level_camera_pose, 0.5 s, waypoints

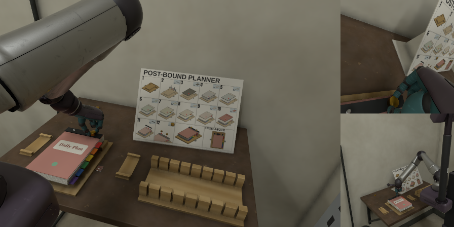R -255 511 650, -1 100 1, 76 0 65, 8, tips 15 30 124, 15 61 125, 7 45 63, -10 43 56, -22 42 51. Base. Camera 592, 4 53 84, 100 -7 0
R436628413499600501576500565008t500500500i500500500m500500500r500500500l500500500 B500500500

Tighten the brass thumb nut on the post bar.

R436628413501600500585499448000t502519494i502486495m500500501l501499500
